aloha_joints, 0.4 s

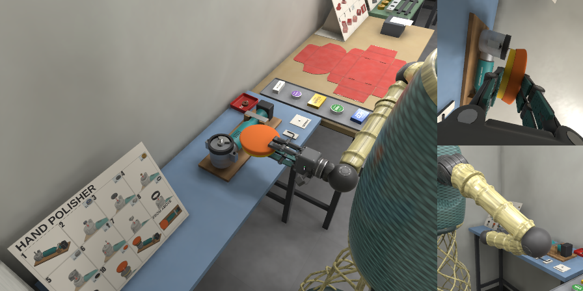R joints 28 59 88 138 -64 86 10, 487 -182 147, 100 0 -1, 1 0 100, 35. Torso joints 805. Base. Camera 162 527 929, 44 -55 -71, -80 -59 -4
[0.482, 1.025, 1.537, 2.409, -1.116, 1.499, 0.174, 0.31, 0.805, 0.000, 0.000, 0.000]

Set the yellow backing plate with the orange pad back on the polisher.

[0.561, 0.970, 1.597, 2.417, -0.992, 1.485, 0.095, 0.00, 0.805, 0.000, 0.000, 0.000]
